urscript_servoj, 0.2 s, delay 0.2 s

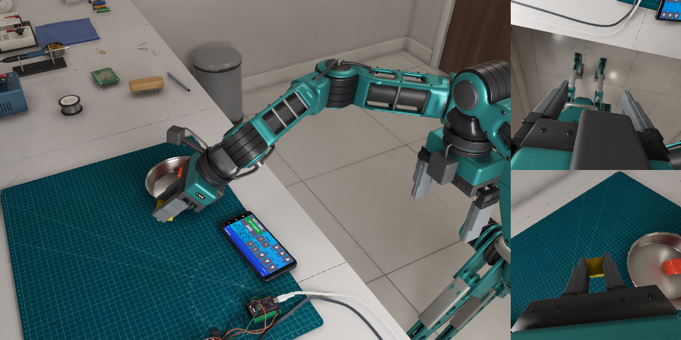R joints 95 39 -91 69 -128 71 64, 693 -345 87, 64 -34 -69, -47 -88 0, 27. L joints 114 8 -75 91 -65 107 -90, 345 -32 198, 0 0 -100, 0 -100 0, 94. Torso joints 4. Camera 837 321 726, -34 -69 -64, -89 45 -1
servoj([1.6657, 0.6860, -1.5825, 1.2075, -2.2289, 1.2353, 1.1169]) # right
rq_move(181) # right
servoj([1.9851, 0.1364, -1.3047, 1.5826, -1.1358, 1.8618, -1.5747]) # left
rq_move(0) # left
set_torso([0.004])

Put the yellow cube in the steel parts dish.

servoj([1.6661, 0.8438, -1.5712, 1.3436, -2.2190, 1.2401, 1.0959]) # right
rq_move(208) # right
